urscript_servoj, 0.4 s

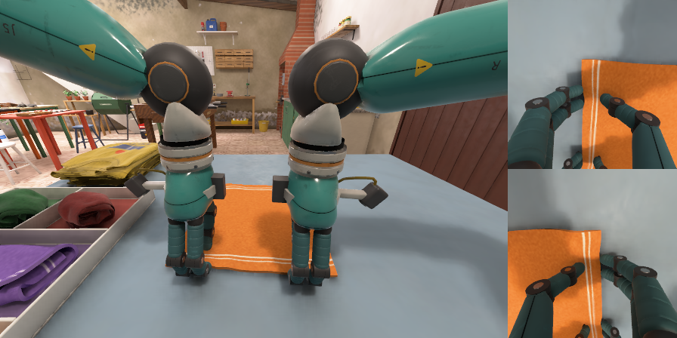R joints 80 42 -80 107 -102 80 87, 390 -68 19, -1 1 -100, -100 8 1, 22, tips 0 -20 145, 12 19 146, -12 20 146. L joints 93 43 -95 105 -93 67 76, 403 79 18, -2 0 -100, 100 -8 -2, 24, tips 0 20 144, 12 -21 147, -12 -20 146. Torso joints 481. Base. Head 0 24. Camera 200 0 250, 91 0 -41, 0 -100 0
servoj([1.4025, 0.7313, -1.3986, 1.8688, -1.7828, 1.3886, 1.5163]) # right
rq_move(211) # right
set_thumb([0.000, -0.020, 0.145]) # right
set_index([0.012, 0.019, 0.146]) # right
set_middle([-0.012, 0.020, 0.146]) # right
servoj([1.6165, 0.7564, -1.6666, 1.8293, -1.6296, 1.1688, 1.3316]) # left
rq_move(207) # left
set_thumb([0.000, 0.020, 0.144]) # left
set_index([0.012, -0.021, 0.147]) # left
set_middle([-0.012, -0.020, 0.146]) # left
set_torso([0.481])
set_base([0.000, 0.000, 0.0000])
set_head([0.0000, 0.4215])

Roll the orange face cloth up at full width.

servoj([1.4018, 0.7276, -1.3982, 1.8494, -1.7788, 1.3854, 1.4989]) # right
rq_move(229) # right
set_thumb([0.000, -0.014, 0.144]) # right
set_index([0.012, 0.014, 0.146]) # right
set_middle([-0.012, 0.015, 0.146]) # right
servoj([1.6132, 0.7479, -1.6652, 1.8081, -1.6236, 1.1699, 1.3161]) # left
rq_move(238) # left
set_thumb([0.000, 0.013, 0.142]) # left
set_index([0.012, -0.013, 0.144]) # left
set_middle([-0.012, -0.013, 0.145]) # left
